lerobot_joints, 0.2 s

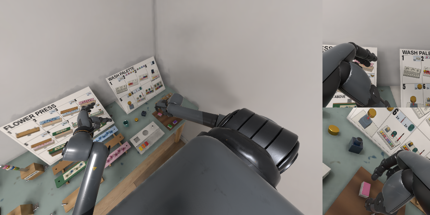R joints -10 49 -21 105 28 -41 21, 490 -349 849, 1 0 -100, 99 15 1, 23, tips 16 19 123, 26 73 125, 6 44 75, -13 41 67. L joints 2 16 -39 117 -20 -44 82, 549 -8 1073, 42 -64 -65, -91 -29 -30, 96, tips 17 13 122, 29 -106 123, 6 -107 125, -18 -107 121. Torso joints 787. Base. Camera 109 -48 1534, 47 -38 -79, -62 -78 0
{"right_j1.pos": -9.6, "right_j2.pos": 48.5, "right_j3.pos": -20.5, "right_j4.pos": 104.7, "right_j5.pos": 28.3, "right_j6.pos": -40.7, "right_j7.pos": 20.9, "right_grip.pos": 24, "right_thumb_x.pos": 16.5, "right_thumb_y.pos": 19.2, "right_thumb_z.pos": 123.3, "right_index_x.pos": 25.9, "right_index_y.pos": 72.9, "right_index_z.pos": 124.6, "right_middle_x.pos": 5.6, "right_middle_y.pos": 43.8, "right_middle_z.pos": 74.8, "right_ring_x.pos": -13.1, "right_ring_y.pos": 40.5, "right_ring_z.pos": 66.6, "left_j1.pos": 1.8, "left_j2.pos": 16.3, "left_j3.pos": -39.3, "left_j4.pos": 117.0, "left_j5.pos": -19.6, "left_j6.pos": -43.9, "left_j7.pos": 82.4, "left_grip.pos": 100, "left_thumb_x.pos": 16.8, "left_thumb_y.pos": 12.6, "left_thumb_z.pos": 122.0, "left_index_x.pos": 29.1, "left_index_y.pos": -106.0, "left_index_z.pos": 123.5, "left_middle_x.pos": 5.6, "left_middle_y.pos": -106.9, "left_middle_z.pos": 124.6, "left_ring_x.pos": -18.0, "left_ring_y.pos": -107.0, "left_ring_z.pos": 121.0, "t1.pos": 787.5, "forward.pos": 0.0, "left.pos": 0.0, "turn_left.pos": 0.0}

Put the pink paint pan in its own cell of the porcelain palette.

{"right_j1.pos": -9.3, "right_j2.pos": 48.6, "right_j3.pos": -20.7, "right_j4.pos": 103.6, "right_j5.pos": 28.7, "right_j6.pos": -39.8, "right_j7.pos": 20.3, "right_grip.pos": 24, "right_thumb_x.pos": 16.6, "right_thumb_y.pos": 19.3, "right_thumb_z.pos": 123.3, "right_index_x.pos": 26.1, "right_index_y.pos": 73.0, "right_index_z.pos": 124.6, "right_middle_x.pos": 5.6, "right_middle_y.pos": 43.8, "right_middle_z.pos": 74.2, "right_ring_x.pos": -13.3, "right_ring_y.pos": 40.5, "right_ring_z.pos": 66.7, "left_j1.pos": 1.8, "left_j2.pos": 16.3, "left_j3.pos": -39.3, "left_j4.pos": 117.1, "left_j5.pos": -19.5, "left_j6.pos": -43.9, "left_j7.pos": 82.4, "left_grip.pos": 100, "left_thumb_x.pos": 16.8, "left_thumb_y.pos": 12.6, "left_thumb_z.pos": 122.0, "left_index_x.pos": 29.1, "left_index_y.pos": -105.9, "left_index_z.pos": 123.5, "left_middle_x.pos": 5.6, "left_middle_y.pos": -106.9, "left_middle_z.pos": 124.6, "left_ring_x.pos": -18.0, "left_ring_y.pos": -107.0, "left_ring_z.pos": 121.0, "t1.pos": 787.5, "forward.pos": 0.0, "left.pos": 0.0, "turn_left.pos": 0.0}
